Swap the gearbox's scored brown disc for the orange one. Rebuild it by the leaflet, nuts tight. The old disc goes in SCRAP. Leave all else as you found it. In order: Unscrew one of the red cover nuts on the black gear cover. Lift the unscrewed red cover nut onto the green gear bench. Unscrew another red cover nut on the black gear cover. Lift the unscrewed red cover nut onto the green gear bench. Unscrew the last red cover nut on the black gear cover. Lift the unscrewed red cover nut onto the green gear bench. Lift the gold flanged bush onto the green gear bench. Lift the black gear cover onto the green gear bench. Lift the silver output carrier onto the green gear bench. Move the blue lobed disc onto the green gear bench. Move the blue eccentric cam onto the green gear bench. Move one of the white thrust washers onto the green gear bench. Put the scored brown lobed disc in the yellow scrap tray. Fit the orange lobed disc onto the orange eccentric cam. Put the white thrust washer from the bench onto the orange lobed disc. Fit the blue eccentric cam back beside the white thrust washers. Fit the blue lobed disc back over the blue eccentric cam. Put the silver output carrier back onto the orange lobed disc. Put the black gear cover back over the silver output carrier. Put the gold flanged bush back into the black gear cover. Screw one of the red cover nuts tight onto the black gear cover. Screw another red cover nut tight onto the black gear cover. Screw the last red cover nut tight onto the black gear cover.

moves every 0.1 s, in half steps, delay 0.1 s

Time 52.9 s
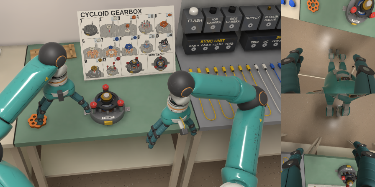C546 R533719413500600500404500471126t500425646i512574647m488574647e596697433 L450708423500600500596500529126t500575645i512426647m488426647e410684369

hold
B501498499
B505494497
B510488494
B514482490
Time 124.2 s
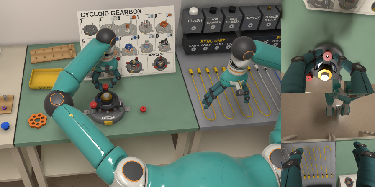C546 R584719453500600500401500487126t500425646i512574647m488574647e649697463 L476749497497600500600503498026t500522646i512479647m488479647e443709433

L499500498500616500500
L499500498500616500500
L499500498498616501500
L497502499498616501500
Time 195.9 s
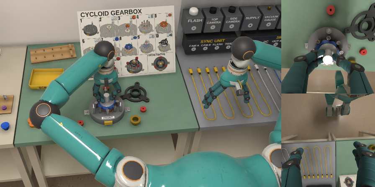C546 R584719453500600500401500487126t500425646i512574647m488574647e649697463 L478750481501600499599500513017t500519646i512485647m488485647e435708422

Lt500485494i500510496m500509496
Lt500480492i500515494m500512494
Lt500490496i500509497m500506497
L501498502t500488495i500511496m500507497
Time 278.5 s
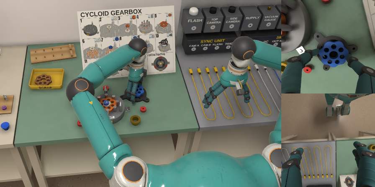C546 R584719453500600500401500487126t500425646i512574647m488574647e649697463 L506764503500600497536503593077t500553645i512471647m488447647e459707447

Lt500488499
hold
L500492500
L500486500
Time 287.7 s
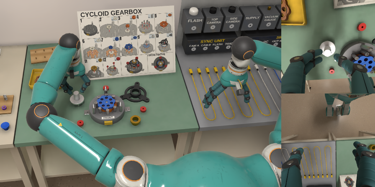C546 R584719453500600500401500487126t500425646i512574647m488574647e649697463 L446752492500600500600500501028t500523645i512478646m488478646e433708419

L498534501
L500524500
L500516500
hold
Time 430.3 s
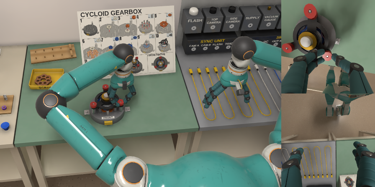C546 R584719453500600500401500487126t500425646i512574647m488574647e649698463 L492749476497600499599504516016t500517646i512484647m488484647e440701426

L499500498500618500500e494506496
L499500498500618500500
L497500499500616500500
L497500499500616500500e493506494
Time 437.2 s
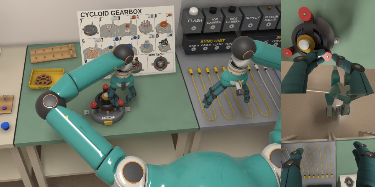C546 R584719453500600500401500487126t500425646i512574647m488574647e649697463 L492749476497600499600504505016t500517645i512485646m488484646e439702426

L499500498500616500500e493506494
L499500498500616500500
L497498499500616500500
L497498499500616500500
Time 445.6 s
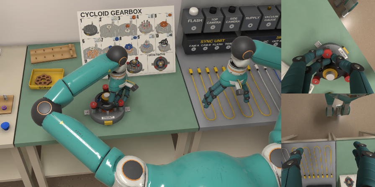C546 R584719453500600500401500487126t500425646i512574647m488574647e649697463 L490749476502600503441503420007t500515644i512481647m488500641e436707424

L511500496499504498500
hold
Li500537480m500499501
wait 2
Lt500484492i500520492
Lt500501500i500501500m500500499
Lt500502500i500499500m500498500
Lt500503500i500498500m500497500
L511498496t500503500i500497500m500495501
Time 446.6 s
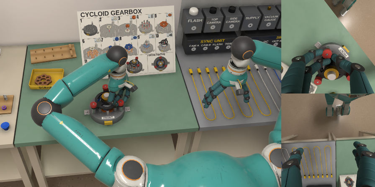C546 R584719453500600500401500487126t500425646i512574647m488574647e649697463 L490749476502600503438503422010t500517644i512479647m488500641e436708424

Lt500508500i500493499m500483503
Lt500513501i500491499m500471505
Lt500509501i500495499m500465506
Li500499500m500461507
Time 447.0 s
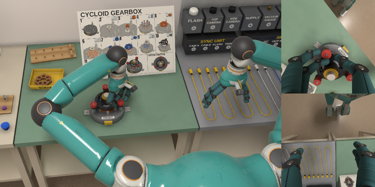C546 R583719453500600500401500487126t500425646i512574647m488574647e649697463 L490749476502600503438503422031t500528645i512471647m488487642e436708424

Lt500501501i500501500m500465504
Lm500495501
Lm500508500
L498498501m500514500
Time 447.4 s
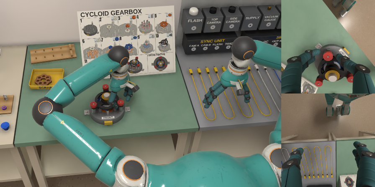C546 R584719453500600500401500488126t500425646i512574647m488574647e649697463 L491749475503600502438503422046t500529645i512472647m488460646e436708425

L500496500
L500480500
L500454500
L500432500
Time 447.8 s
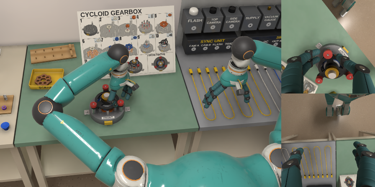C546 R584719453500600500401500487126t500425646i512574647m488574647e649697463 L491746476503600503438504422040t500529645i512472647m488471646e436707425

L500416500
L499408498498496501500e523462509
L495406498498488501500
L479414495499476503500e518458495
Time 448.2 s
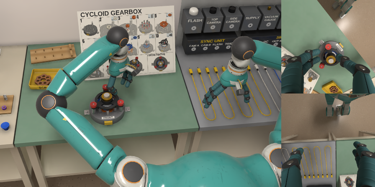C546 R584719453500600500401500487126t500425646i512574647m488574647e649697463 L491727475503600502440503420040t500529645i512472647m488472646e440701426

L453426490497460503500e505448468
L432450483496452501500e492450445
L416480481496454501500e479472440
L426506486498468501500e473498452
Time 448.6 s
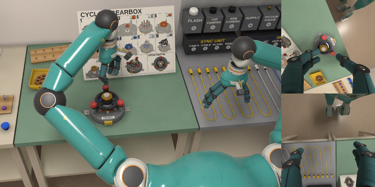C546 R584719453500600500401500487126t500425646i512574647m488574647e649697463 L479713473501600500466501406040t500529645i512472647m488472646e441691420

L458522490498486501500e479508472
L486524497499496503500
L498512501
hold
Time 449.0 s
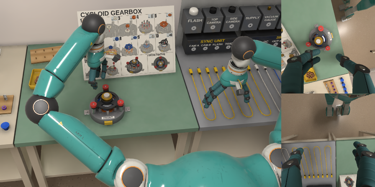C546 R584719453500600500401500487126t500425646i512574647m488574647e649697463 L471717471500600499477499403040t500529645i512472647m488472646e437691413

hold
L500500500
hold
hold
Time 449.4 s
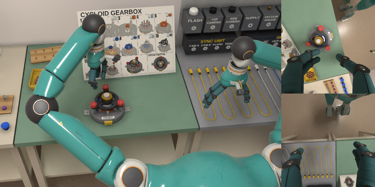C546 R584719453500600500401500487126t500425646i512574647m488574647e649697463 L471717471500600499477499403040t500529645i512472647m488472646e437691413

hold
hold
hold
hold
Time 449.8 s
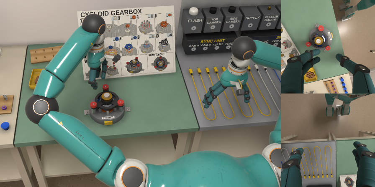C546 R584719453500600500401500487126t500425646i512574647m488574647e649697463 L471717471500600499477499403040t500529645i512472647m488472646e437691413

done
